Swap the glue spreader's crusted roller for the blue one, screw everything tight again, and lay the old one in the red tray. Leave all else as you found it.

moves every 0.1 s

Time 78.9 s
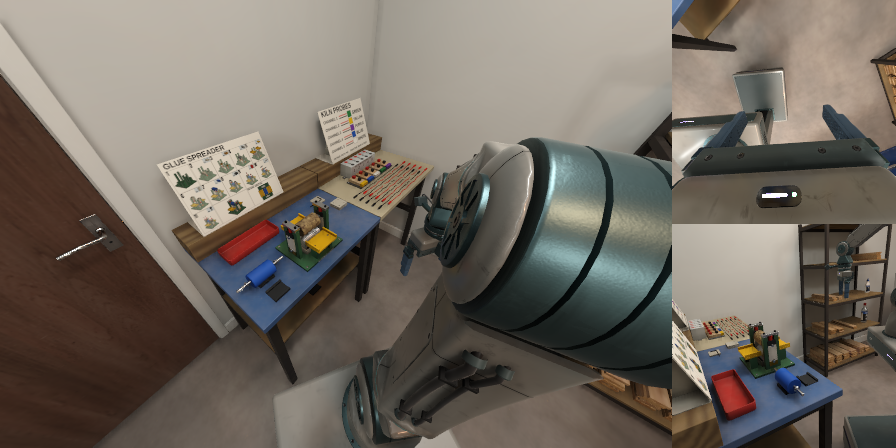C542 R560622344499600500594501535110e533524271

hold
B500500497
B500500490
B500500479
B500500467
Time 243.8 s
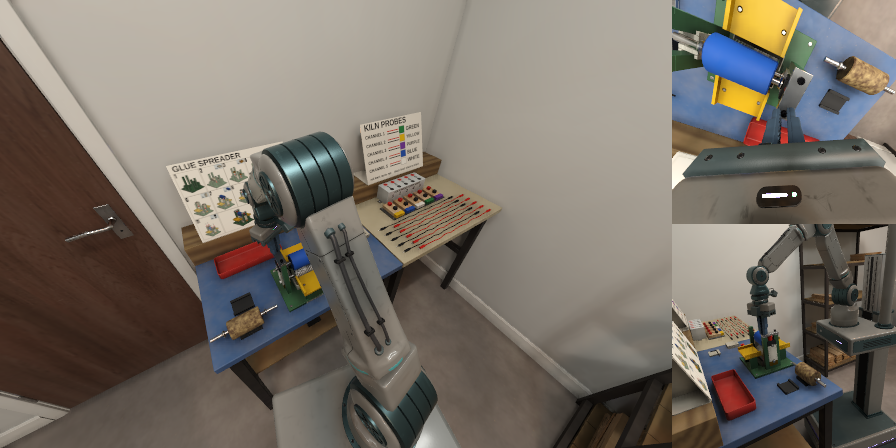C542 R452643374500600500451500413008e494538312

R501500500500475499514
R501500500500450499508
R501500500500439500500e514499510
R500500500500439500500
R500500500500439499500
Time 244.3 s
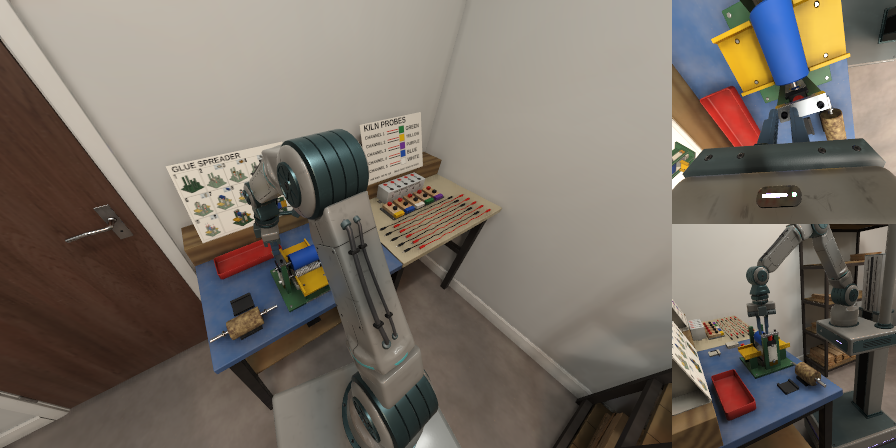C542 R452643374500600500540500408016e498538315

R499500500500439499500
R500500500500439500500
R501500500500440500500
R500500500500440499500
R499500500500439499500
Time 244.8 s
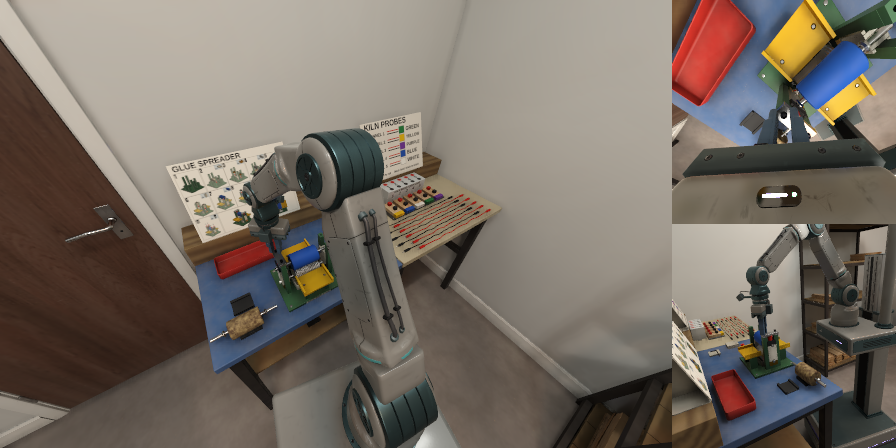C542 R452643374500600500600500496016e504538320

R500499500500439499500e514503512
R501499500500439499500
R500500500500439499500
R499501500500440500500
R500500500500440500500
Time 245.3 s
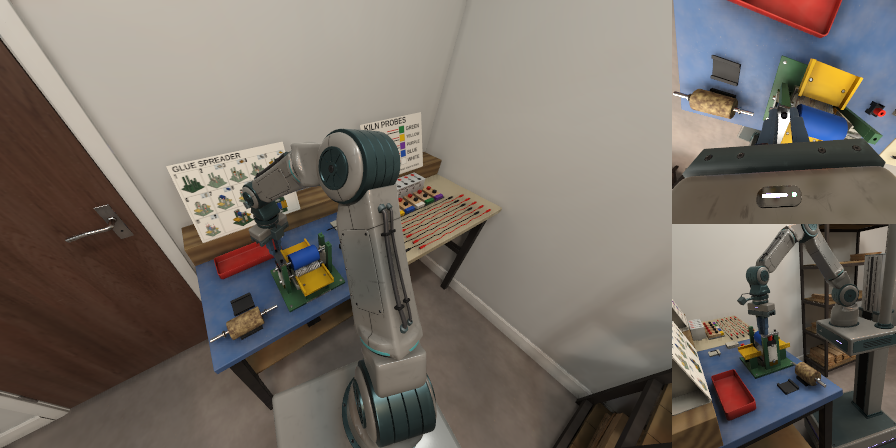C542 R452643374500600500547500588016e510540326

R501499500500439499500
R500500500500439499500
R500500500500439499500e515509514
R501500500500440499500
R500500500500440500500
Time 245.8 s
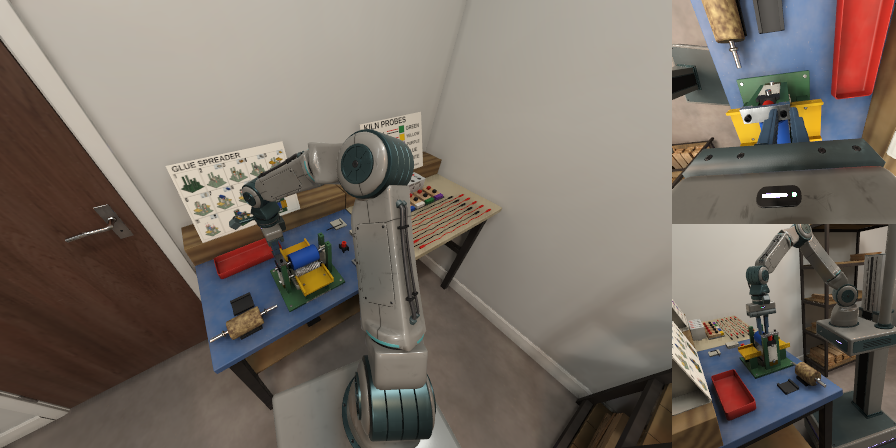C542 R452642374500600500440500580016e518543332

R499500500500439500500
R500500500500439499500
R501500500500440499500
R500500500500448500484e515513516
R500500500500489500500
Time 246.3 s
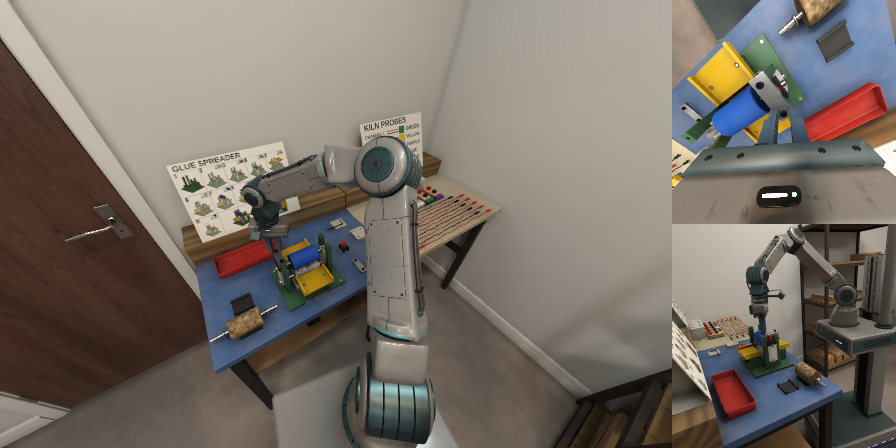C542 R452643374500600500400500493009e525549340

R500500500500534500500
R500501500500557500500
R500501500500561501500
R500501500500561501500
R500501500500561500500
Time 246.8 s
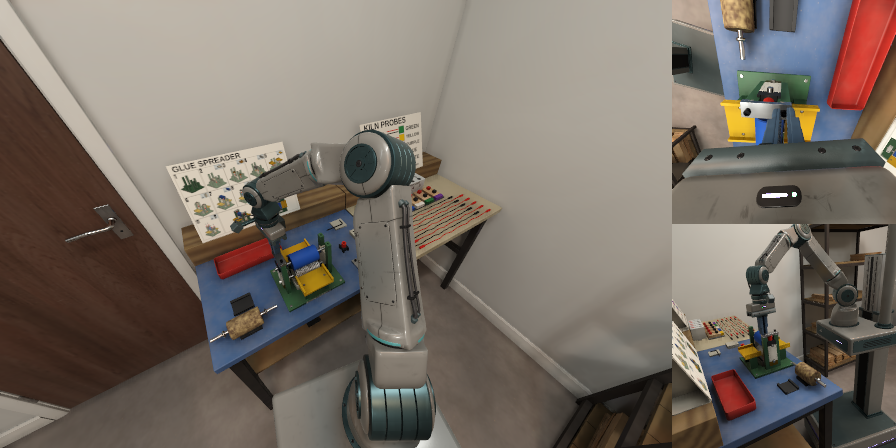C542 R452643374500600500443500582008e519544333

R499501500500561500500
R499501500500561500500e487494489
R499501501500561501500
R499501501500561501500
R499501501500561501500
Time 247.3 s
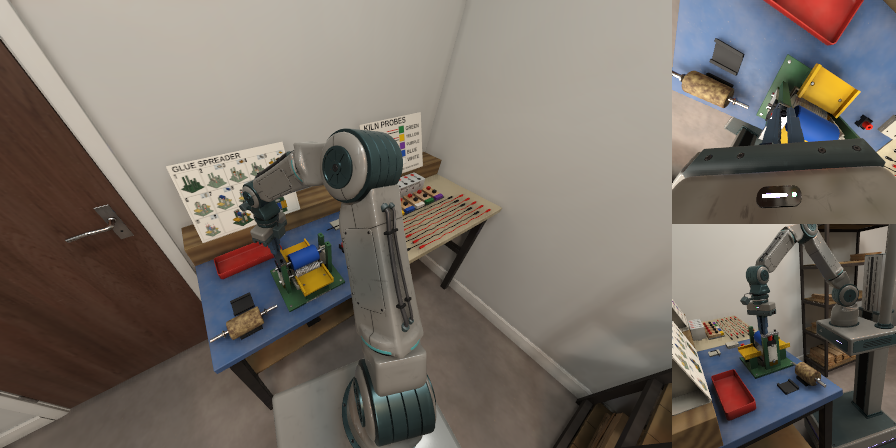C542 R452643374500600500550500587008e511540327

R499501501500560501500
R499501501500560501500
R499501501500561500500
R500501501500561500500
R500501501501561501500
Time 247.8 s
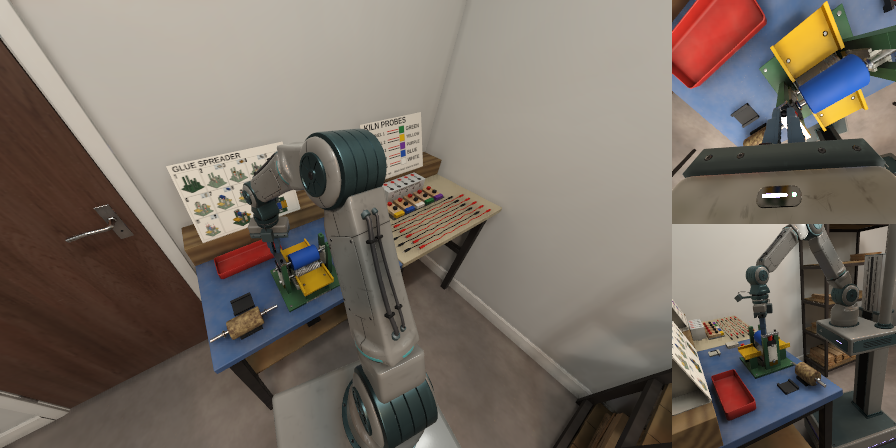C542 R452643374500600500600500493008e505538321

R500501501501561501500
R500501501500561500500e491500494
R500501500499561500500
R500501500500561501500
R499501500501561501500
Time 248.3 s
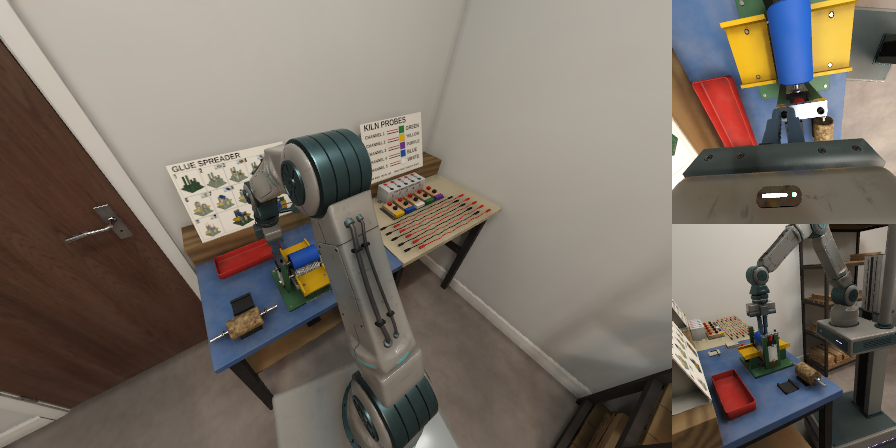C542 R452643374500600500537500407008e499538316

R499501500500561501500
R499501500500561500500
R500501500500557500500
R500501500501536500500
R500501500500513500500
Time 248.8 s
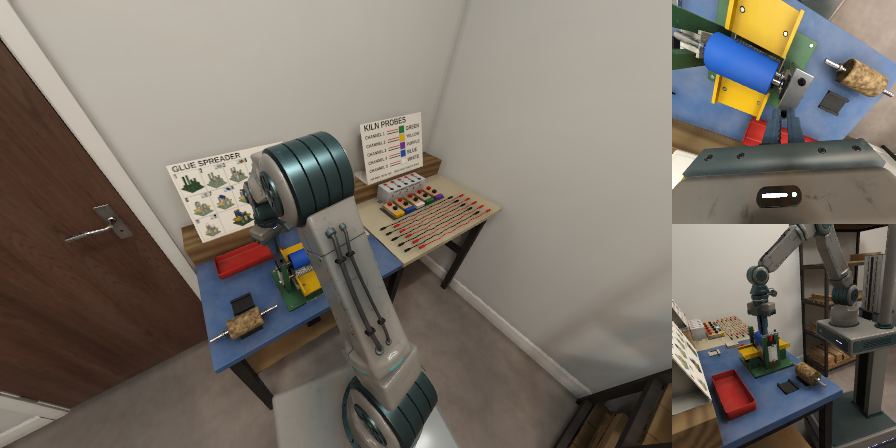C542 R452643374500600500452500412008e494538312

R500501500500502500500
hold
hold
R500501501500499500515
R500501500500499500508
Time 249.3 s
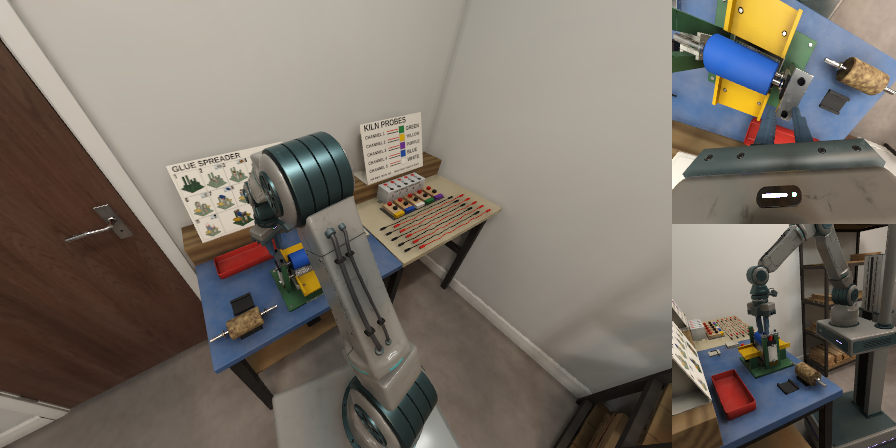C542 R452643374500600500451500413019e494538312

R500500500500496500500
R500491499500477500500
R501484499500456500500
R503488497500445500500
R503496496500443499500
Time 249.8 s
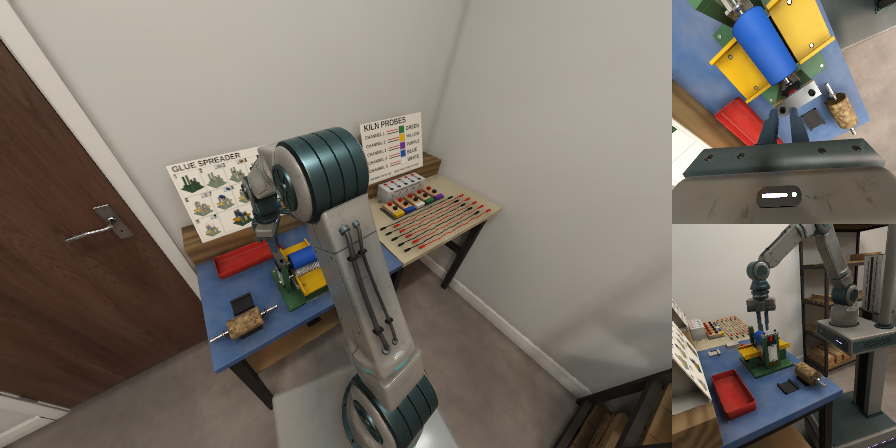C542 R452638373500600500514500401016e498536312

R503500495500442499500
R503500496500442499500
R503500495500442500500e514498506
R503500495500442500500
R503500496500443499500
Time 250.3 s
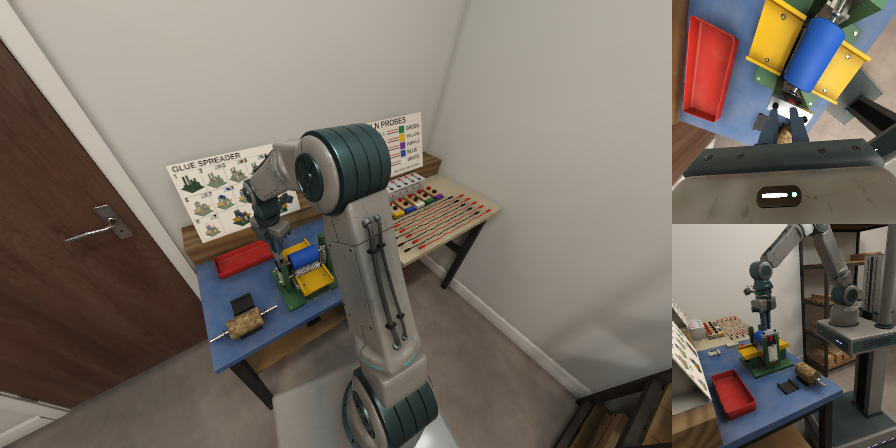C542 R454639371500600500594500465016e504535314

R503500495500443499500
R503500495500442499500
R503500496500442499500
R503500496500443499500
R503501495499443499500
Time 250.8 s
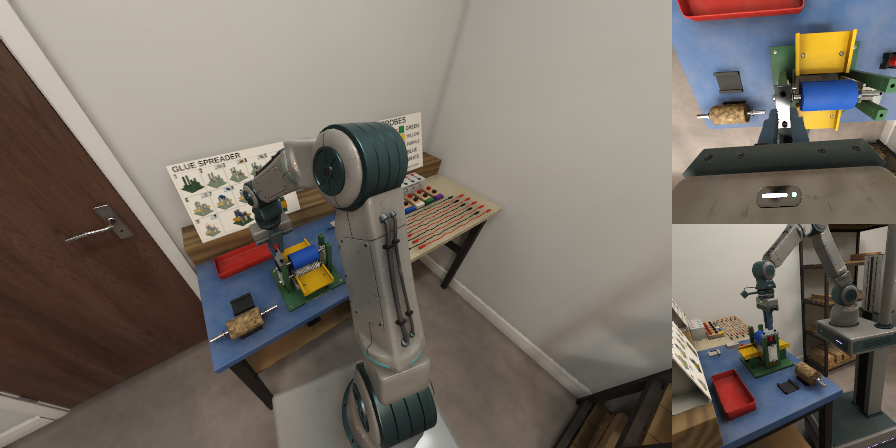C542 R455639369500600501576499565016e510534316

R503500495499442499500
R503500495500442500500e514501507
R503500495500442500500
R503500496500443499500
R502500495500443499500
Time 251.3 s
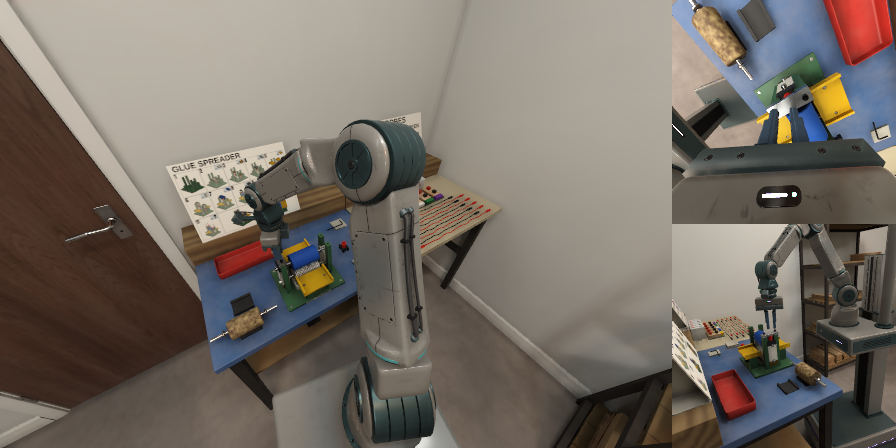C542 R457639366500600500480500598016e516535319

R503501495500442500500
R504500495500442500500
R503500496500442499500
R502502496500442499500e515507512
R502505497500444499500e516509515
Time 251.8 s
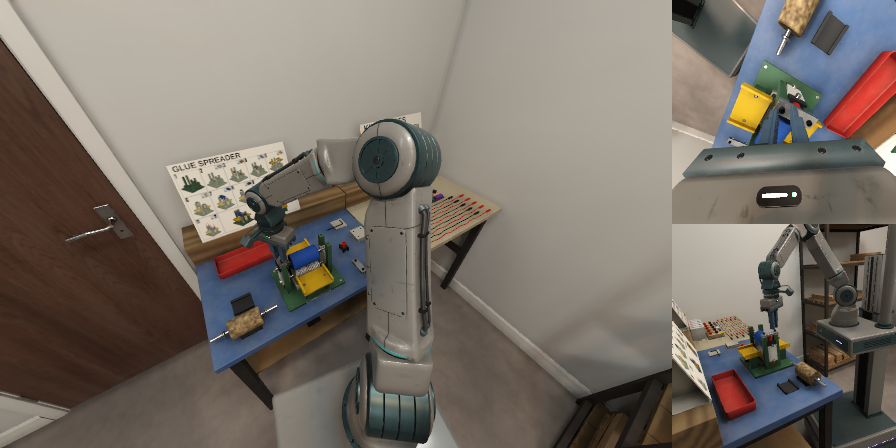C542 R458639364500600500404500529016e523537323

R502508499500450500500
R500509499500460500500
R500506500500477500500
R500502500500492500500
hold
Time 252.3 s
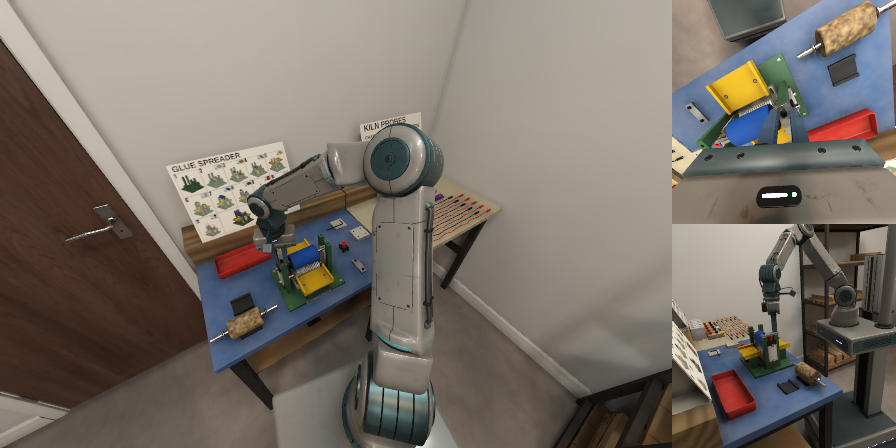C542 R459642363500600500402500481016e528540329

R500500500500500500500
R500500500
R500500500500500500484
hold
hold
hold
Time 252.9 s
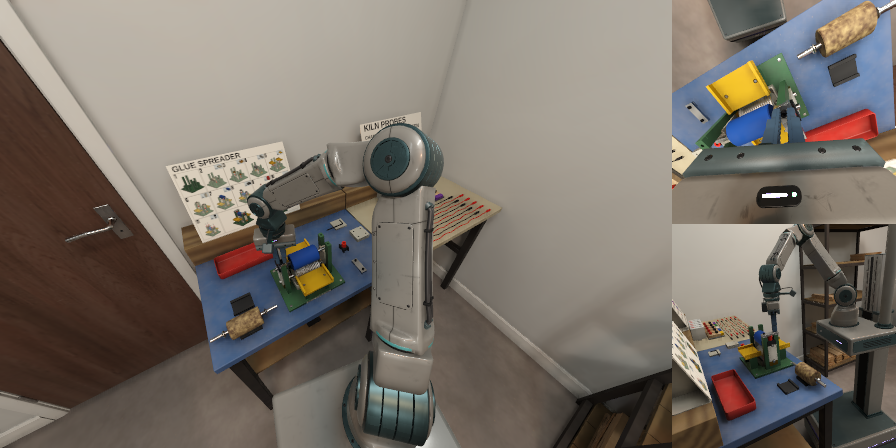C542 R459642363500600500402500481009e528540329

R500500500500504500500
R500500500500525500500
R500501500500548501500
R500501500500559501500
R499502500500560500500
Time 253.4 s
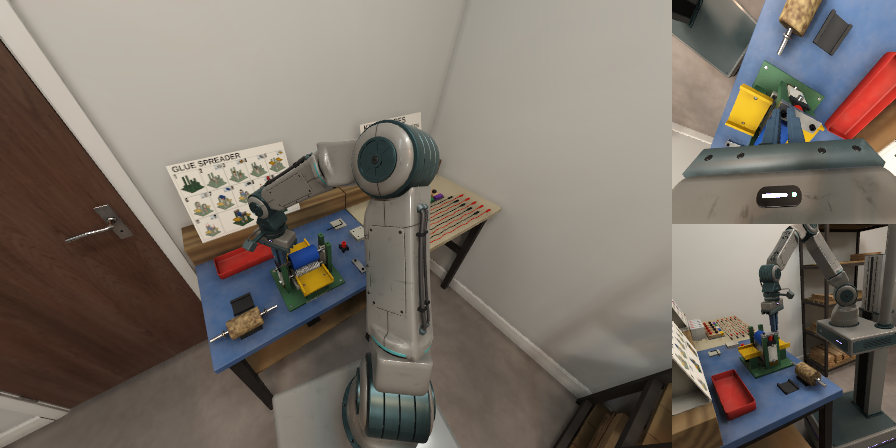C542 R459642364500600500413500549009e523537325

R499502500500560500500
R499503500500560501500
R499503500500561501500
R499503500500561501500
R499503500500561501500
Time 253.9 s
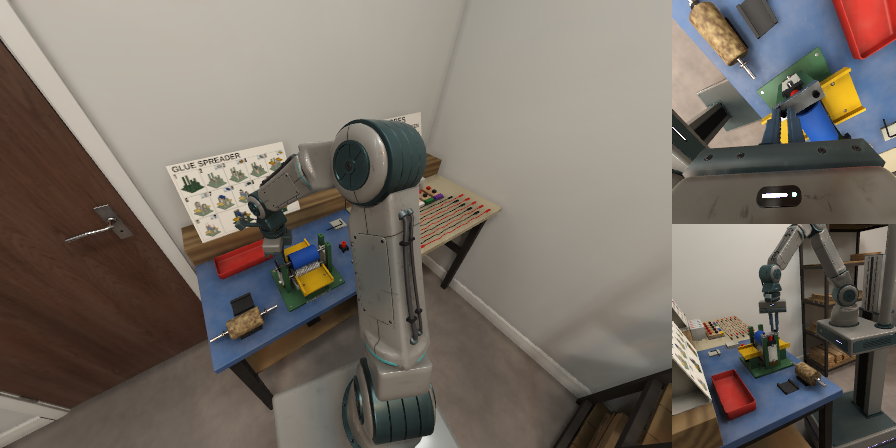C542 R459642363500600500506500600009e515534318

R499502500500560501500
R499502501500560501500
R499502501499561501500
R499502501500561501500
R499502501500561500500e493500496
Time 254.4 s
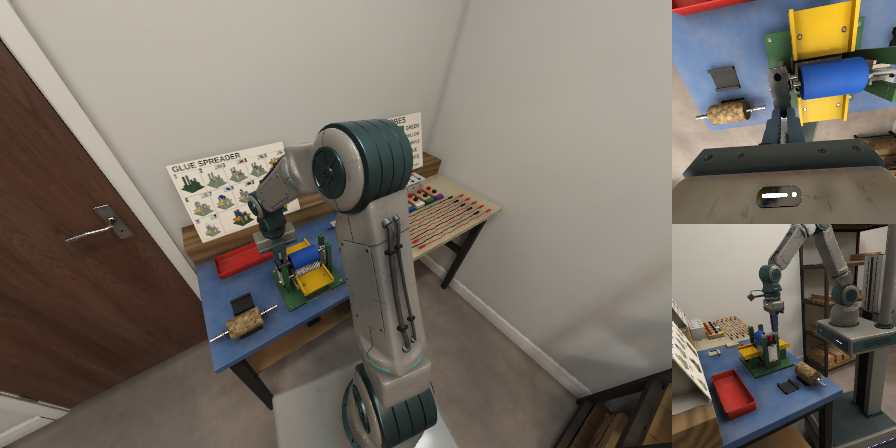C542 R459642363500600500593500538009e510533313

R499502501500560501500
R499502501500560501500
R500502501500561501500
R500502501500561501500
R500502501500561500500
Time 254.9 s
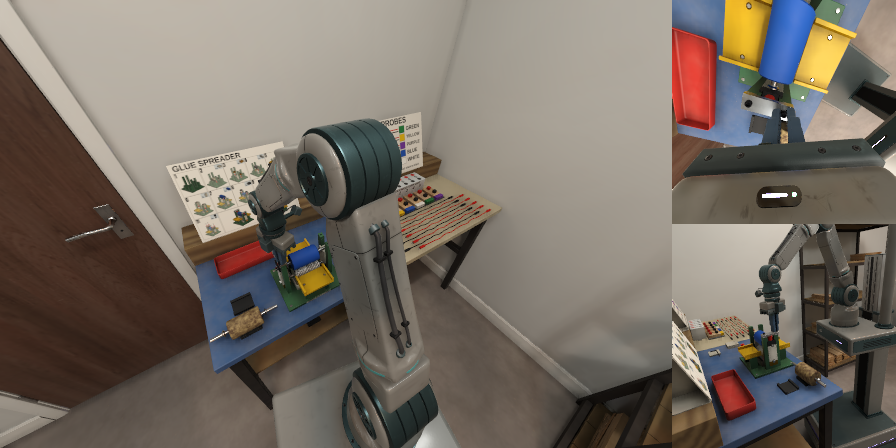C542 R459642363500600500574500433009e506532309

R500502501500561500500
R500502501500560500500
R500502501500560501500
R500502500500561500500
R500502500500557500500
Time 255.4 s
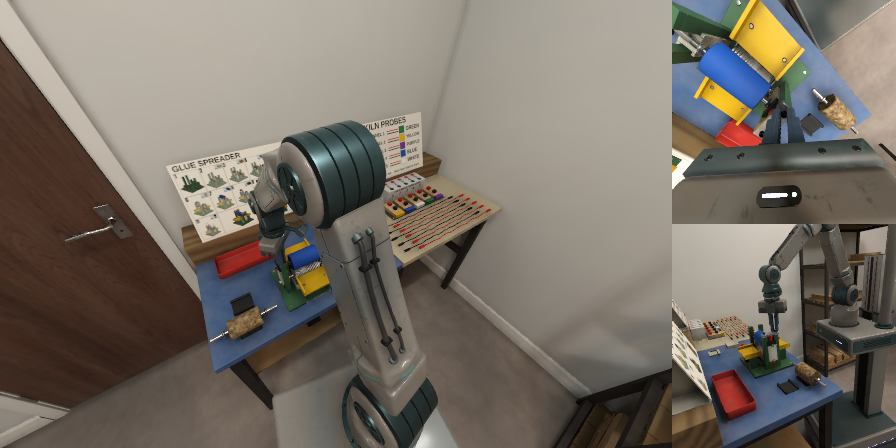C542 R458642363500600500472500404009e501532306

R500502500500536500500
hold
hold
hold
R500500500500500500500
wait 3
R500501500500474499514
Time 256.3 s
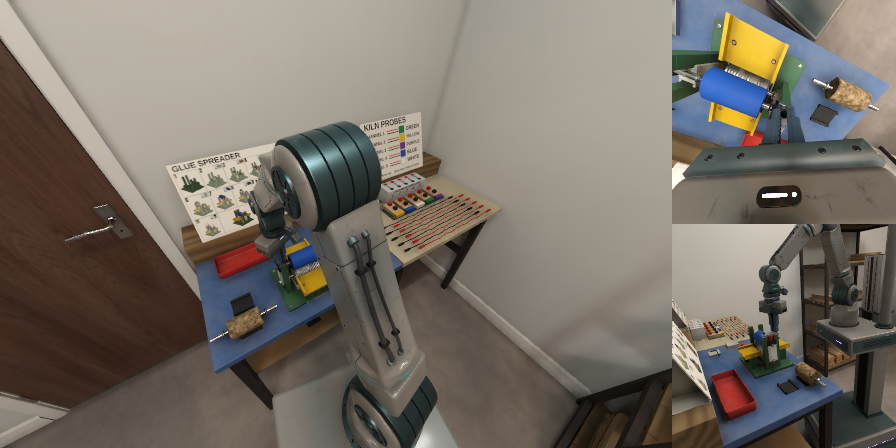C542 R458642363500600500452500412008e500532305

R500502500500449499507
R501502500500440500500
R501501500500440500500
R501500500500439500500
R500500500500439499500
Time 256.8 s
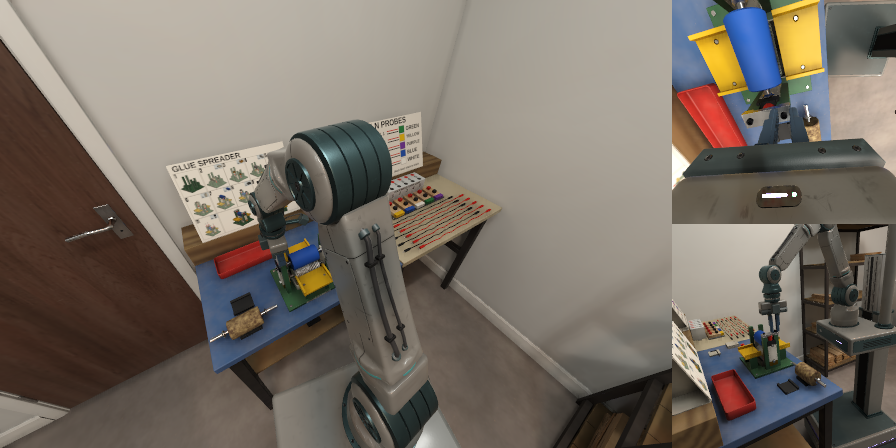C542 R459643363500600500551500414015e504532308

R500500500500439499500
R500499500500439500500
R500499500500439500500
R500500500500439499500
R500500500500440499500
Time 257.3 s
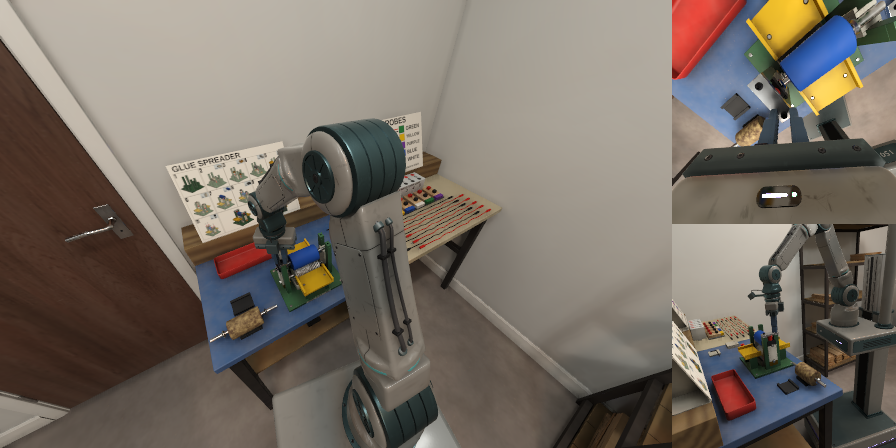C542 R459643363500600500600500509015e508533311

R500500500500440500500
R500500500500439500500e512502510
R500500500500439499500
R500500501500439499500
R500500500500439499500
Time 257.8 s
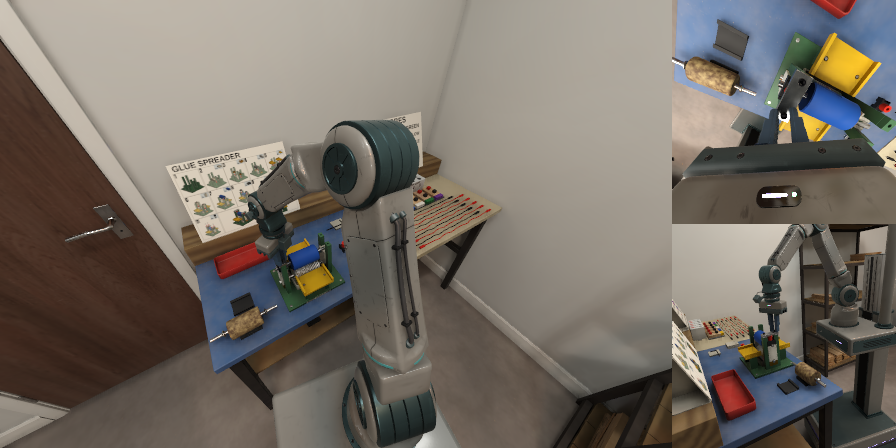C542 R459643363500600500535500594015e513534315

R500500500500440499500
R500500500500440500500
R500500500500439500500
R501500500500439499500
R500500500500439499500e515507514
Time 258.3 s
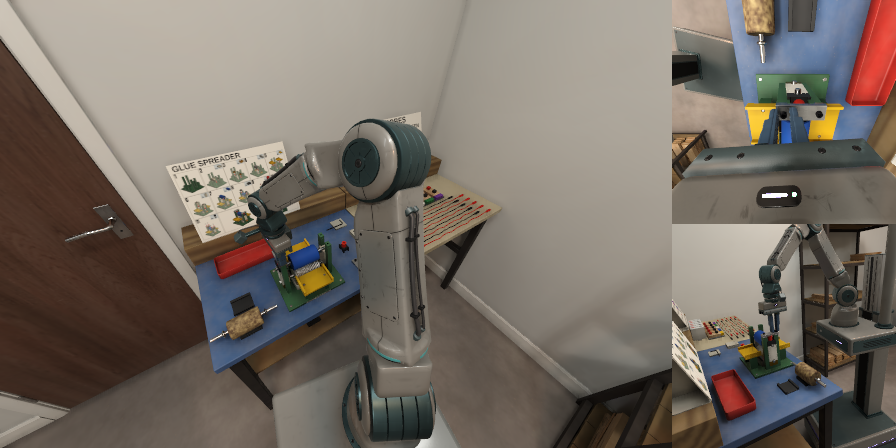C542 R459643363500600500431500572015e519536321

R500500500500440500500
R501500500500440500500
R500500500500448500484
R499500500500489500500
R500500500500534500500
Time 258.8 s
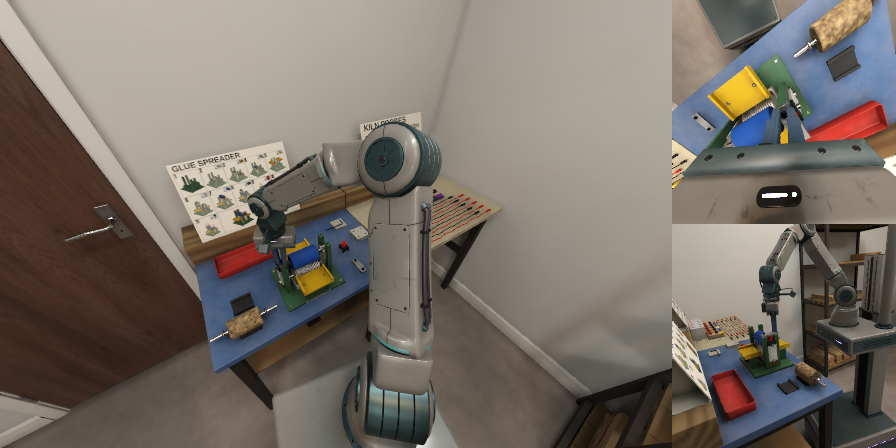C542 R458643363500600500400500498009e525539327

R500500500500557500500
R500500500500561501500
R499500500500561501500
R499500500500561500500
R499500500500561500500
